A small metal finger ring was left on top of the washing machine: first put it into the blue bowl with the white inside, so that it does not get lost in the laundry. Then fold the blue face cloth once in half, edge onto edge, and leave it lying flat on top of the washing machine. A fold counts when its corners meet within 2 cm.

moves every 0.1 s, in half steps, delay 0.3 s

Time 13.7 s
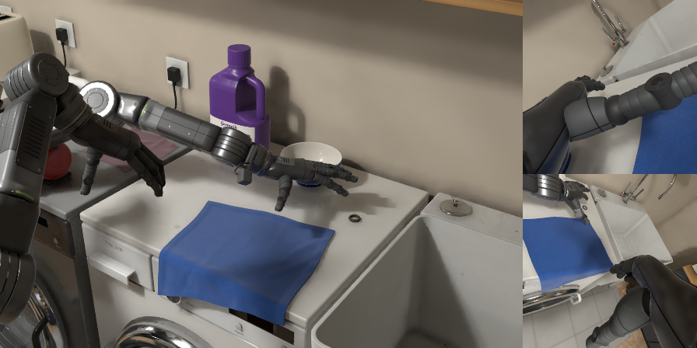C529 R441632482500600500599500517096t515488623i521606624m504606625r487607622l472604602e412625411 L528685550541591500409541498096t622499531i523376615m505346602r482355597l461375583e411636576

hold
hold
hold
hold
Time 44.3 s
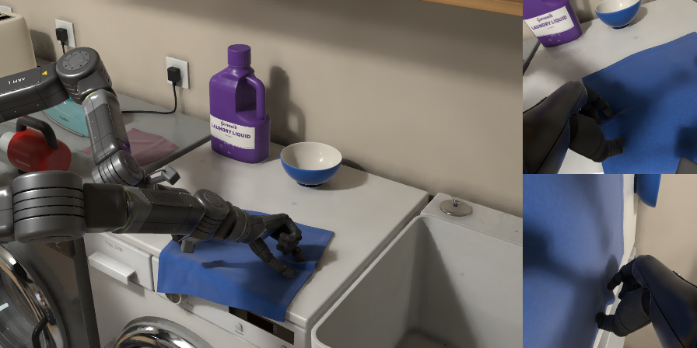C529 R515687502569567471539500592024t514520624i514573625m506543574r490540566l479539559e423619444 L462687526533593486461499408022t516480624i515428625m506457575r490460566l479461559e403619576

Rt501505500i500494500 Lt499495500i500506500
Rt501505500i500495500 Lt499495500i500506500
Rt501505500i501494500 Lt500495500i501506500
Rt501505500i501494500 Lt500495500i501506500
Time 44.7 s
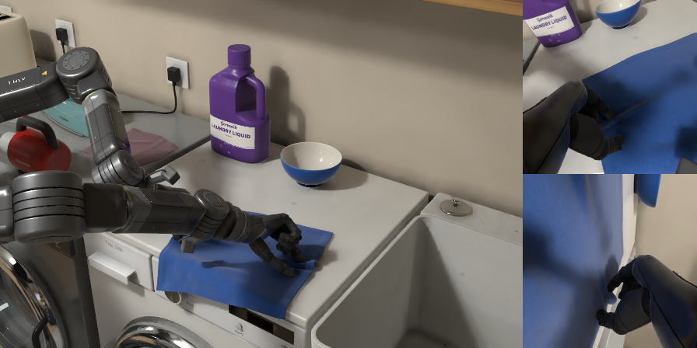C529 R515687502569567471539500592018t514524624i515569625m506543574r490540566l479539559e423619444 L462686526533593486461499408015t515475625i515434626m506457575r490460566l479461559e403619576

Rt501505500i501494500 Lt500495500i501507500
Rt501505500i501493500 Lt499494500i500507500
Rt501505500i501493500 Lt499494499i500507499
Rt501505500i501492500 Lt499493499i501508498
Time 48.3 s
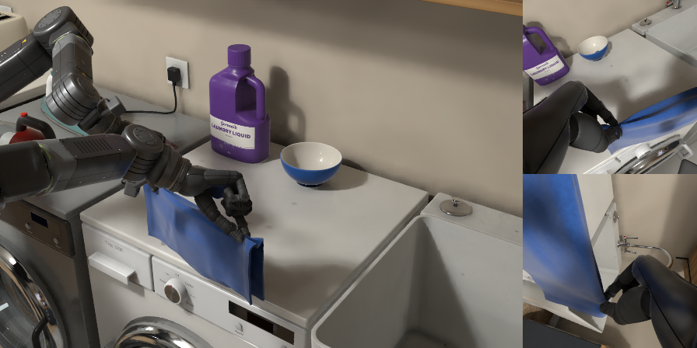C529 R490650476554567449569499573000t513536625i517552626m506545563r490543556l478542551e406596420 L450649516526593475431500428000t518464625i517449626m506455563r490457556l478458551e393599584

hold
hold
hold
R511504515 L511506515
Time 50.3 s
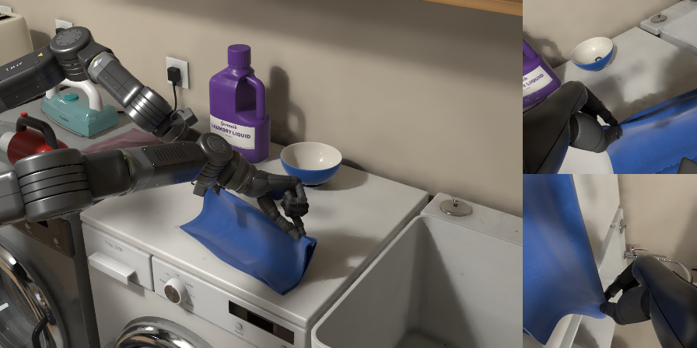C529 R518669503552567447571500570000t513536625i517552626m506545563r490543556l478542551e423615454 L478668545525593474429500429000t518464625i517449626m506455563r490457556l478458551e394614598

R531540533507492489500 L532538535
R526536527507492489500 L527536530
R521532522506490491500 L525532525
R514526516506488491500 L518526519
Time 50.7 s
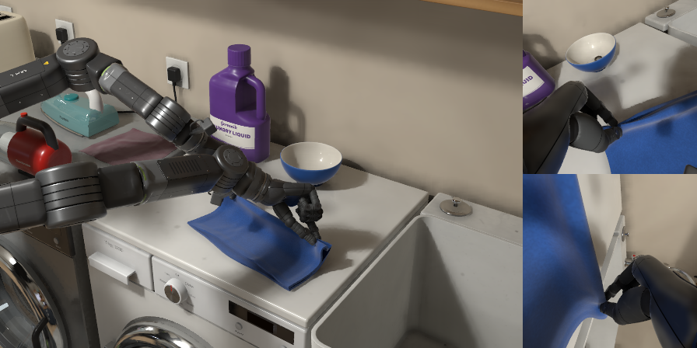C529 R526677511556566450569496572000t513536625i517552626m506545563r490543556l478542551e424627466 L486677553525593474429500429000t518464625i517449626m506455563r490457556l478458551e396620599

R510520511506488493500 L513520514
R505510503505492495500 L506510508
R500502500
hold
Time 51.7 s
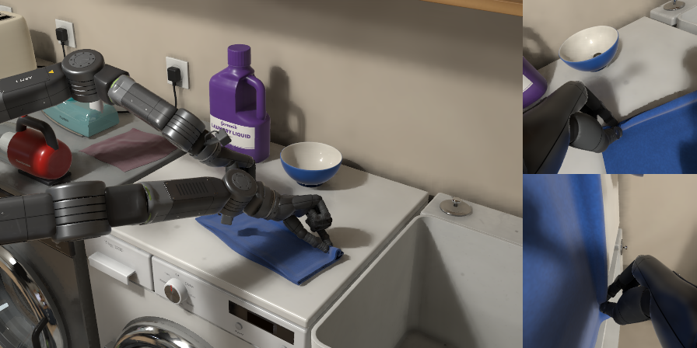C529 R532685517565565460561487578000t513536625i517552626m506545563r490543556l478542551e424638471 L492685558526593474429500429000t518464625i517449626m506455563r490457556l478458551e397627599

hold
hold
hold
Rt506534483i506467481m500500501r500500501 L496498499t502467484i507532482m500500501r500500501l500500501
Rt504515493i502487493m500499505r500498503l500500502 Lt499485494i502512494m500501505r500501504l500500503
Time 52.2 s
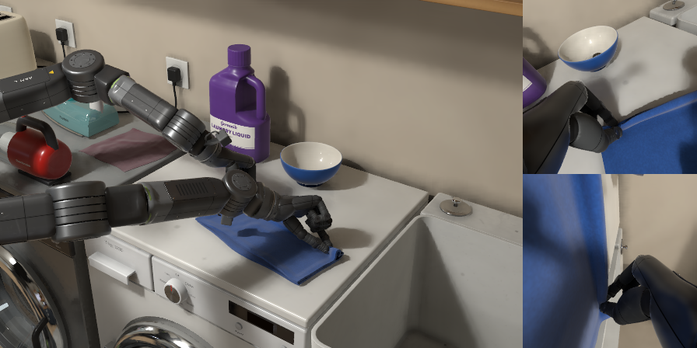C529 R532685516565565460561487578000t513536625i517552626m506545563r490543556l478542551e424638471 L492685558526593474429500429000t518464625i517449626m506455563r490457556l478458551e398627599

Rt502492499i499512500m500499509r500499505l501497505 Lt498507499i499485500m500502510r500502508l501502506
Rt502484500i498521500m500501508r500498506l501498504 Lt497515500i498479500m500500508r500502505l501502507
Rt503483500i499522499m500500507l500499503 Lt497518500i499478499m500500503
Rt501487500r500500502l500500502 Li499486499m500500502r500500502l501501503
Rt500496500i500504500r500500502 Lt499504500i500496500m500500502l500500501
Rr500500502l500500502 Li500501500m500500503r500500502l500500501
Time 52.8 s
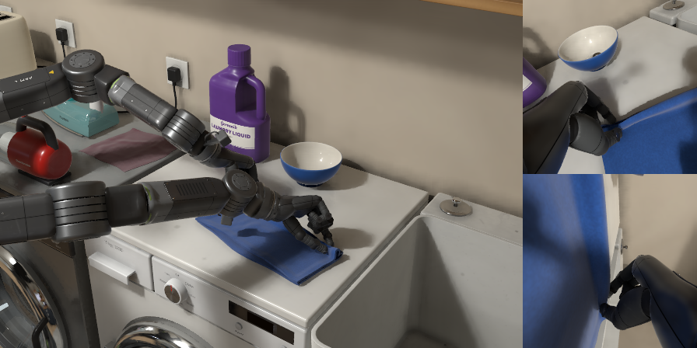C529 R532685516565565460561487578007t514531624i516561625m506544571r490541561l479540555e424638471 L492685558526593474429500429007t517469624i516438625m506456571r490459562l478460556e398627599

Rr500499503 Lt500498500m500500502r500500502
Rr500500502l500500502 Lt500497500
Rt500501500i500499500l501500501 Lt501493499i501504499m500500499l501500499
Rr500500501 Lt501488498i501510499m500500497r500500498l501500498
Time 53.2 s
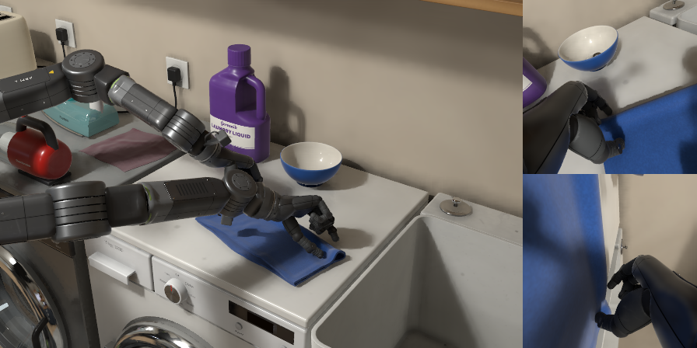C529 R532685516565565460561487578025t515520624i515575625m506544574r490541564l478540557e424638471 L492685558526593474429500429025t515481624i515425625m506456573r490459564l479461559e397627599

Rl501499501 Lt501484497i501514498r500500497l501500497
Lt501490498i501509499m500500497
R497484497 L498482500t499510502i499492502m500500502r500500502l500500502
R495462497 L498460500i499489502r500500502l500500502e499482496
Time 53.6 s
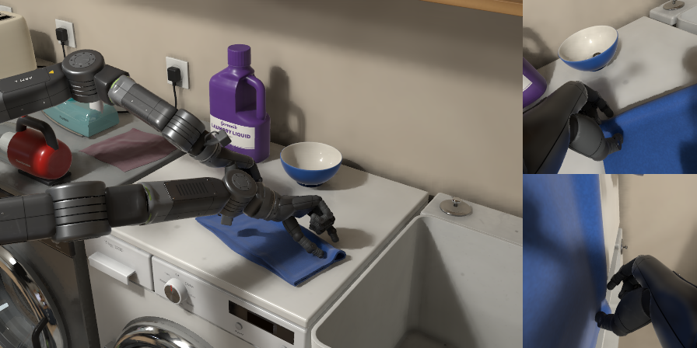C529 R532685516565565460561487578024t515520624i515574626m506544574r490540566l479540559e424638471 L492685558526593474429500429013t516472623i516432624m506456572r490460564l479461558e397627599

R495454497 L497454497m500500502e497476495
R493472496 L497472497m500500501r500500501l500500501
R494492499 Lm500500501
L500498500
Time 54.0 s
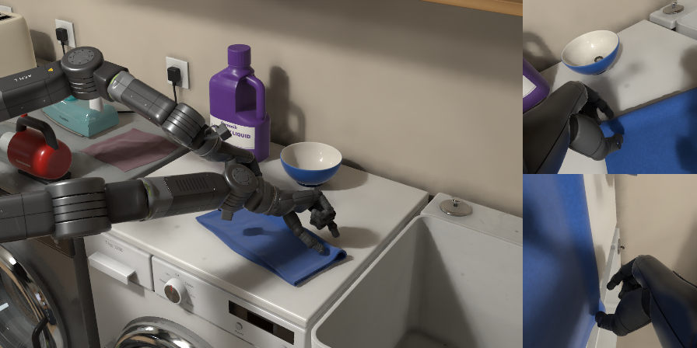C529 R532680516565565460561487578023t515520624i515573626m506544574r490540566l479539560e424636470 L492680558526593474429500429019t515476624i515429625m506456573r490460565l479461559e397625599

hold
hold
R493472496 L495472497
R488448491 L489446493
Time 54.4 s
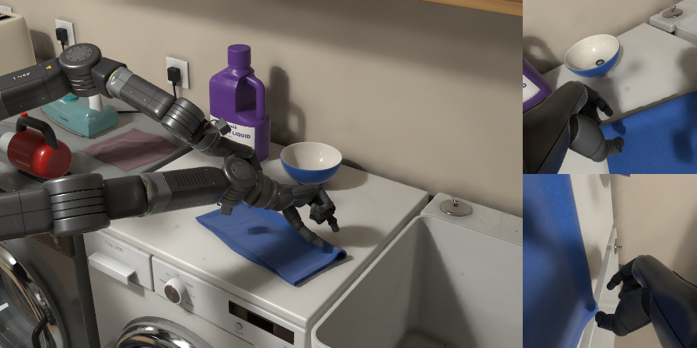C529 R532679516565565460561487578023t515520624i515573626m506544574r490540566l479539560e424634470 L492678558526593474429500429022t515479624i515427625m506456574r491460566l479461559e397623599

R475424477498504501500 L475424477
R460416463495510505500 L461418461e489454493
R452410453495512505500 L452412453e488448491
R449414450495512505500 L449412448
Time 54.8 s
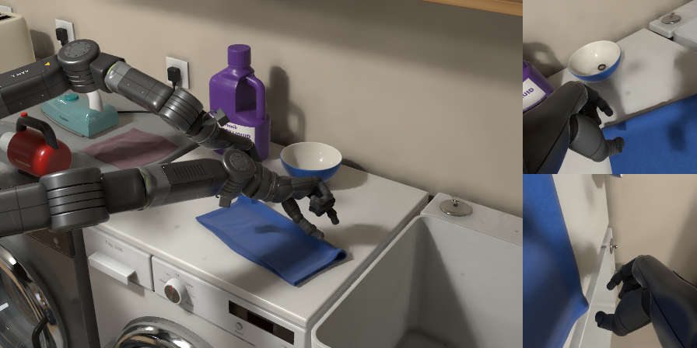C529 R531672515565565460561487578023t515520624i515573626m506544574r490540566l479539560e424630468 L491671557526593474429500429022t515479624i515427625m506456574r491460566l479461559e396621599

R451416450494510507500 L449416448
R454424455496510507500 L452424453
R464436464497510505500 L462438463e490464483
R474456475 L474456475
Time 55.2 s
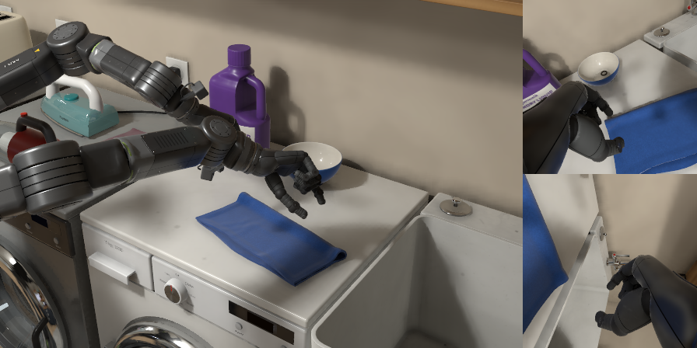C529 R521654506560565452567492574023t515521624i515573626m506544574r490540566l479539560e422613456 L481654547526593474429500429022t515479624i515427625m506456574r491460566l479461559e393611598

R485478488497504503500 L487478488
L495488495
hold
L498498501
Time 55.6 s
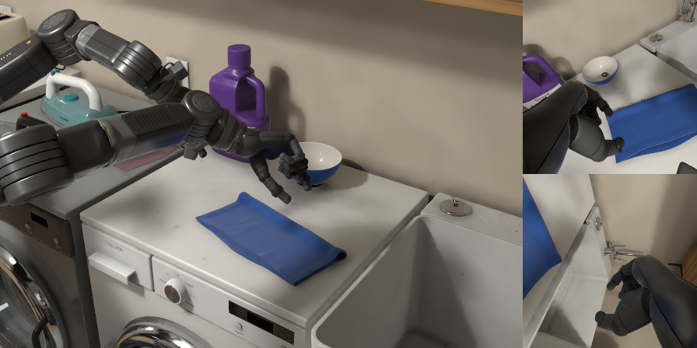C529 R514643499555565448571495570023t515521624i515573626m506544574r490540566l479539560e418604449 L474642541526593474429500429022t515479624i515427625m506456574r491460566l479461559e391604595

hold
hold
R498496500
L498498500
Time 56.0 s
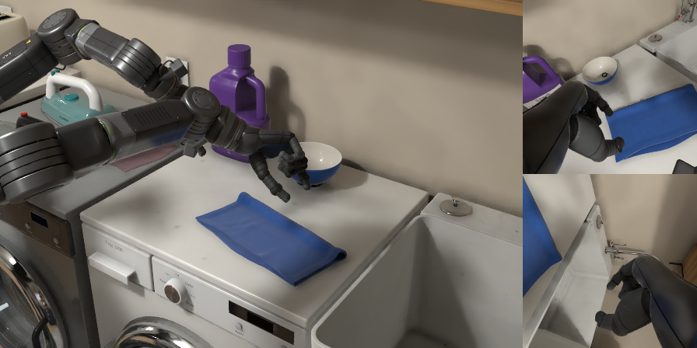C529 R514643499554565447572497570023t515521624i515573626m506544574r490540566l479539560e418604449 L474642541526593474429500429022t515479624i515427625m506456574r491460566l479461559e391603594

R500496502
hold
hold
R496498499
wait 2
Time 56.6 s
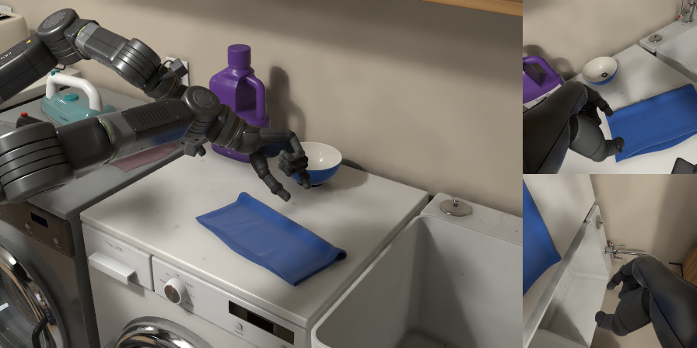C529 R514642499554565447572497570023t515521624i515573626m506544574r490540566l479539560e418604449 L474642540526593474429500429022t515479624i515427625m506456574r491460566l479461559e391603595

hold
hold
hold
hold
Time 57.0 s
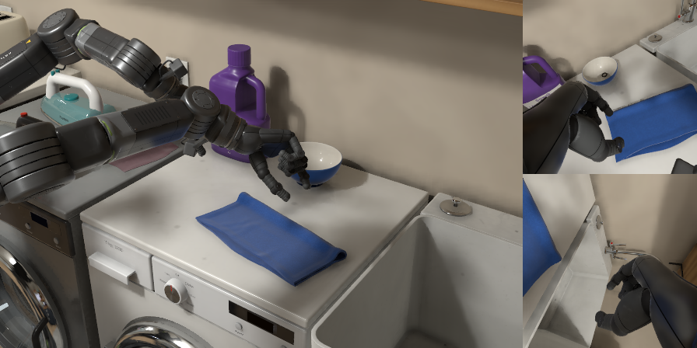C529 R514643499554565447572497570023t515521624i515573626m506544574r490540566l479539560e418604449 L474642540526593474429500429022t515479624i515427625m506456574r491460566l479461559e391603595

hold
hold
hold
hold
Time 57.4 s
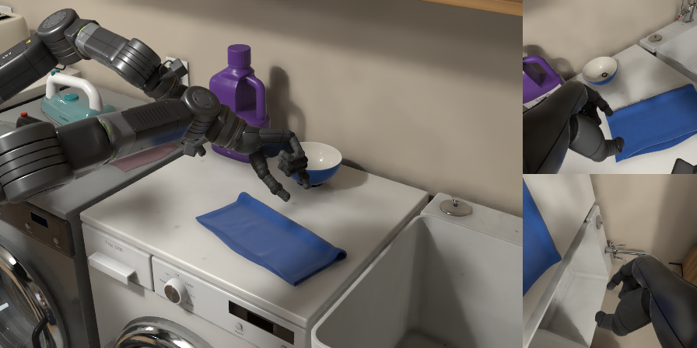C529 R514642499554565447572497570023t515521624i515573626m506544574r490540566l479539560e418604449 L474642540526593474429500429022t515479624i515427625m506456574r491460566l479461559e391603595

done
